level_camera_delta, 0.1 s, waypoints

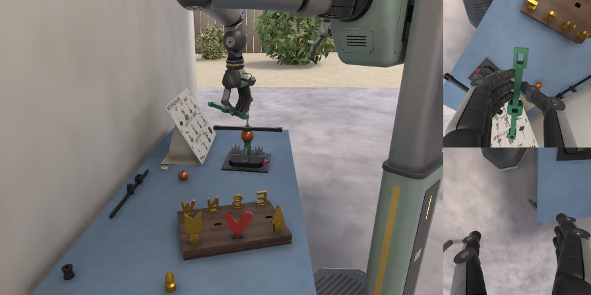R 487 175 1610, 0 100 0, -99 0 16, 126, tips 0 -75 145, 23 74 147, 0 74 147, -23 74 147. L 44 302 1130, 2 100 5, -85 4 -52, 6, tips 0 13 144, 23 -10 146, 0 -11 146, -23 -11 147. Base. Camera 609, -1 36 93, 100 2 0

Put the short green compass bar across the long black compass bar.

R500500500500500500500 L502482520501517500494t500477487i500513495m500512495r500514494 B500500500
